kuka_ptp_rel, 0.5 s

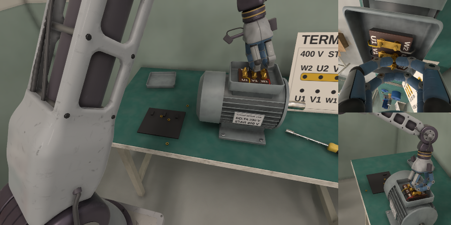R joints 25 32 82 -24 67 -25, 837 -347 231, -14 -34 -93, 97 13 -20, 5, tips 19 -10 131, 18 10 131, -18 5 130, -18 -7 130. Torso joints 305. Base. Camera 275 -214 535, 70 24 -68, 25 -96 -7

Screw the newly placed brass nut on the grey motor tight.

PTP_REL {A1 0.72, A2 3.29, A3 -5.77, A4 2.35, A5 8.73, A6 16.11}
GRIP(0.0)
